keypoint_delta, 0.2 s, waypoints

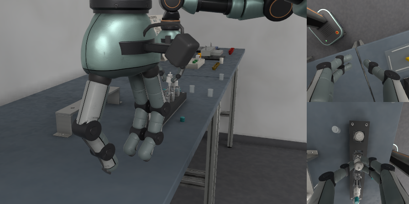R 52 212 1009, 0 100 0, 97 0 -23, 13, tips 0 -16 145, 12 14 146, -12 14 146. L -31 151 325, 0 100 0, -64 0 -77, 26, tips 0 22 146, 12 -21 146, -12 -21 147. Base. Camera 1164, 0 28 96, 100 0 0

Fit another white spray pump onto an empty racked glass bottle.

R500505500513501498488500504t500512495i500489496m500491497 L500500500497500497503500504t500501500i500500500m500499500 B500500500
